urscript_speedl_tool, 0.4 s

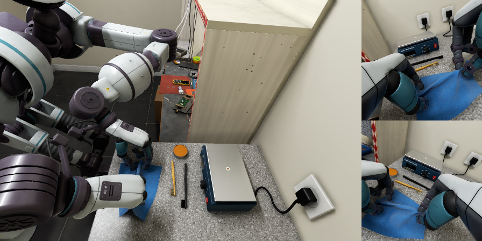R -100 470 178, -2 97 22, 100 0 7, 0, tips 21 48 153, 25 68 154, 9 55 81. L -102 511 293, 12 94 -31, -99 11 -7, 11, tips 21 -36 153, 23 -80 155, 8 -54 93. Camera 647, 5 70 71, 100 -8 0

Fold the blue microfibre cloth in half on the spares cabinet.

speedl(in_tool([0.003, 0.000, -0.012, 0.00, 0.00, 0.00]), a=5) # right
rq_move(255) # right
set_thumb([0.000, 0.000, 0.000]) # right
set_index([0.000, 0.000, 0.000]) # right
set_middle([0.000, 0.000, 0.000]) # right
speedl(in_tool([0.001, 0.000, 0.006, 0.00, 0.00, 0.00]), a=5) # left
rq_move(231) # left
set_thumb([0.000, 0.000, 0.000]) # left
set_index([0.000, 0.000, 0.000]) # left
set_middle([0.000, 0.000, 0.000]) # left
